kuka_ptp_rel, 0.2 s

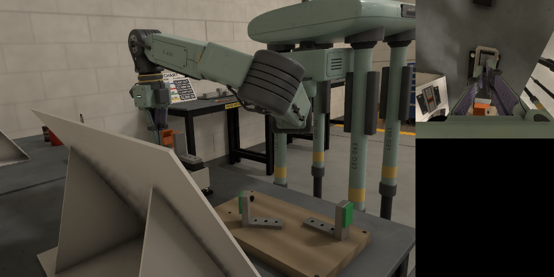R joints -36 107 65 115 63 104 -7, 574 -170 131, -1 0 -100, -98 -19 1, 4. Torso joints 590. Base. Camera 934 523 315, -59 -77 -24, -78 62 -7

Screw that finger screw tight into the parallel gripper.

PTP_REL {A1 -0.21, A2 -0.02, A3 -0.03, A4 0.39, A5 0.10, A6 -0.27, A7 1.39}
GRIP(0.0)
SET_torso({t1 0.8})
